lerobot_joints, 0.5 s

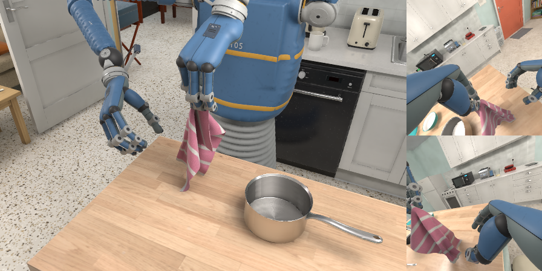R joints 102 50 58 111 -151 -14 129, 700 -78 127, 0 77 -64, 100 0 0, 70, tips 26 27 198, 37 123 200, 7 123 199, -22 124 194. L joints 158 -9 11 106 0 -15 7, 700 102 295, -1 0 -100, -99 13 1, 0, tips 25 -63 198, 37 -84 201, 8 -81 199, -22 -81 194. Torso joints 329. Camera 1427 463 737, -74 -36 -57, -43 90 1
{"right_j1.pos": 102.0, "right_j2.pos": 49.9, "right_j3.pos": 58.0, "right_j4.pos": 111.4, "right_j5.pos": -150.7, "right_j6.pos": -14.5, "right_j7.pos": 129.1, "right_grip.pos": 45, "right_thumb_x.pos": 26.4, "right_thumb_y.pos": 27.1, "right_thumb_z.pos": 197.8, "right_index_x.pos": 36.9, "right_index_y.pos": 122.5, "right_index_z.pos": 199.5, "right_middle_x.pos": 7.4, "right_middle_y.pos": 123.2, "right_middle_z.pos": 199.3, "right_ring_x.pos": -22.2, "right_ring_y.pos": 124.0, "right_ring_z.pos": 193.7, "left_j1.pos": 158.1, "left_j2.pos": -8.6, "left_j3.pos": 10.9, "left_j4.pos": 105.5, "left_j5.pos": -0.1, "left_j6.pos": -14.7, "left_j7.pos": 7.1, "left_grip.pos": 0, "left_thumb_x.pos": 25.2, "left_thumb_y.pos": -62.5, "left_thumb_z.pos": 198.3, "left_index_x.pos": 36.5, "left_index_y.pos": -84.0, "left_index_z.pos": 200.7, "left_middle_x.pos": 7.6, "left_middle_y.pos": -80.9, "left_middle_z.pos": 198.5, "left_ring_x.pos": -21.8, "left_ring_y.pos": -81.0, "left_ring_z.pos": 193.9, "t1.pos": 328.5}

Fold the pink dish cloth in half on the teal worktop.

{"right_j1.pos": 101.9, "right_j2.pos": 49.7, "right_j3.pos": 58.0, "right_j4.pos": 111.4, "right_j5.pos": -150.6, "right_j6.pos": -14.5, "right_j7.pos": 129.1, "right_grip.pos": 46, "right_thumb_x.pos": 26.7, "right_thumb_y.pos": 26.7, "right_thumb_z.pos": 198.0, "right_index_x.pos": 36.9, "right_index_y.pos": 122.5, "right_index_z.pos": 199.6, "right_middle_x.pos": 7.4, "right_middle_y.pos": 122.8, "right_middle_z.pos": 199.5, "right_ring_x.pos": -22.2, "right_ring_y.pos": 123.8, "right_ring_z.pos": 193.7, "left_j1.pos": 158.1, "left_j2.pos": -8.5, "left_j3.pos": 10.8, "left_j4.pos": 105.6, "left_j5.pos": -0.2, "left_j6.pos": -14.6, "left_j7.pos": 7.1, "left_grip.pos": 0, "left_thumb_x.pos": 30.1, "left_thumb_y.pos": -96.6, "left_thumb_z.pos": 184.6, "left_index_x.pos": 35.5, "left_index_y.pos": -62.2, "left_index_z.pos": 191.7, "left_middle_x.pos": 8.0, "left_middle_y.pos": -74.1, "left_middle_z.pos": 195.2, "left_ring_x.pos": -21.8, "left_ring_y.pos": -81.7, "left_ring_z.pos": 193.9, "t1.pos": 328.5}
